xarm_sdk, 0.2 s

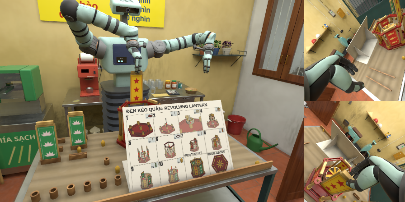R 385 -36 357, 1 -2 -100, 100 -8 2, 7, tips 13 26 104, 18 46 105, 3 46 105. L 410 367 350, 0 0 -100, -87 50 0, 29, tips 12 -19 104, 17 -60 106, 3 -60 105. Base. Camera 1237 -321 510, -87 38 -33, 39 92 3
right.set_servo_cartesian([385.4, -35.8, 356.8, 179.1, 1.0, 85.7])
right.set_gripper_position(78)
right.move_thumb(12.6, 26.4, 104.2)
right.move_index(17.9, 46.1, 105.3)
right.move_middle(3.2, 46.5, 104.8)
left.set_servo_cartesian([409.6, 367.2, 349.7, -179.8, 0.0, -119.9])
left.set_gripper_position(308)
left.move_thumb(12.2, -18.5, 104.3)
left.move_index(17.3, -60.3, 105.6)
left.move_middle(3.2, -60.3, 105.4)
base.move(0.0, 0.0, 0.0)

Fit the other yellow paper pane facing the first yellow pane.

right.set_servo_cartesian([385.1, -35.5, 351.4, 179.1, 1.0, 85.7])
right.set_gripper_position(0)
right.move_thumb(12.8, 36.3, 101.3)
right.move_index(17.3, 40.0, 103.0)
right.move_middle(3.5, 42.8, 103.1)
left.set_servo_cartesian([409.6, 367.2, 349.7, -179.9, 0.0, -119.9])
left.set_gripper_position(306)
left.move_thumb(12.3, -18.3, 104.3)
left.move_index(17.3, -60.4, 105.6)
left.move_middle(3.2, -59.6, 105.3)
